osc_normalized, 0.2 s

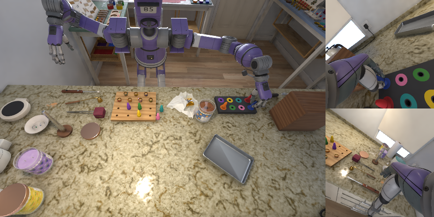R 297 -437 207, 0 0 -100, 99 -12 0, 96, tips 15 -12 123, 21 106 124, 4 106 125, -13 107 122. L 541 578 59, 4 5 -100, -96 -26 -5, 7, tips 14 -33 124, 24 -54 125, 6 -57 125, -10 -42 56. Base. Camera 1003 16 694, -57 6 -82, 5 100 4

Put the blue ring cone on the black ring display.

[0.000, 0.000, 0.000, 0.000, 0.000, 0.000, -1.00, 0.000, 0.000, 0.000, 0.000, 0.000, 0.000, 0.000, 0.000, 0.000, 0.000, 0.000, 0.000, 0.002, 0.002, -0.029, 0.000, 0.000, 0.000, 1.00, -0.008, 0.044, 0.014, 0.007, -0.021, 0.009, 0.001, -0.020, 0.011, 0.000, -0.009, -0.004, 0.000, 0.000, 0.000]
